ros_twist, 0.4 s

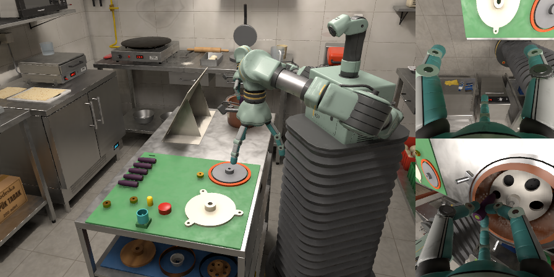R 242 -527 152, 21 49 -84, -78 -44 -45, 16, tips 0 -19 145, 8 5 143, -18 10 146. L 491 235 303, 0 0 -100, 0 -100 0, 142, tips 0 82 147, 71 -41 147, -71 -41 147. Base. Camera 823 1020 779, -22 -86 -46, -96 26 -3

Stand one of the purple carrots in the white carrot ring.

right_twist: {linear: {x: -0.001, y: 0.003, z: -0.049}, angular: {x: 0.05, y: 0.22, z: 0.03}}
right_gripper: {position: 0.001}
right_thumb: {thumb_x: 0.000, thumb_y: 0.002, thumb_z: 0.000}
right_index: {index_x: 0.000, index_y: 0.000, index_z: 0.000}
right_middle: {middle_x: 0.003, middle_y: 0.000, middle_z: 0.000}
left_twist: {linear: {x: 0.000, y: 0.000, z: 0.000}, angular: {x: 0.00, y: 0.00, z: 0.00}}
left_gripper: {position: 0.142}
left_thumb: {thumb_x: 0.000, thumb_y: 0.000, thumb_z: 0.000}
left_index: {index_x: 0.000, index_y: 0.000, index_z: 0.000}
left_middle: {middle_x: 0.000, middle_y: 0.000, middle_z: 0.000}
cmd_vel: {linear: {x: 0.000, y: 0.000}, angular: {z: 0.000}}
